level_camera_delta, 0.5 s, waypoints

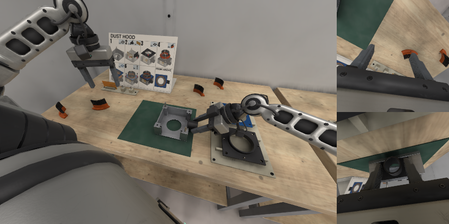R 112 366 288, -68 70 20, -28 1 -96, 48. L -238 222 372, -1 100 1, -99 -1 -13, 80. Base. Head 35 45. Camera 401, 0 71 71, 100 0 0

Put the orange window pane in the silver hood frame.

R558436456497500488500 L449529600508444514501 B500500500 E500500
